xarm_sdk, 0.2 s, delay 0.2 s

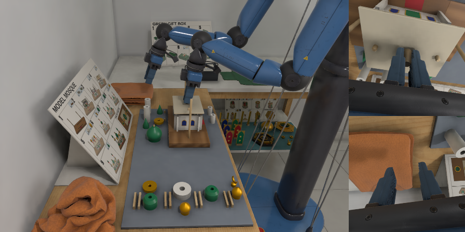R 624 -196 128, 34 6 -94, -17 98 0, 40. L 461 26 135, 17 0 -99, -1 100 0, 13. Base. Camera 556 904 574, -4 -86 -51, -100 4 2
right.set_servo_cartesian([624.1, -195.7, 127.8, 179.9, 19.9, -170.1])
right.set_gripper_position(359)
left.set_servo_cartesian([460.6, 26.0, 135.3, -180.0, 9.8, -179.4])
left.set_gripper_position(116)
base.move(0.0, 0.0, 0.0)

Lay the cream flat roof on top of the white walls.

right.set_servo_cartesian([624.1, -195.8, 127.8, 179.9, 19.9, -170.1])
left.set_servo_cartesian([459.8, 26.4, 126.8, -180.0, 9.8, -179.9])
left.set_gripper_position(0)
base.move(-0.1, -0.1, 0.0)
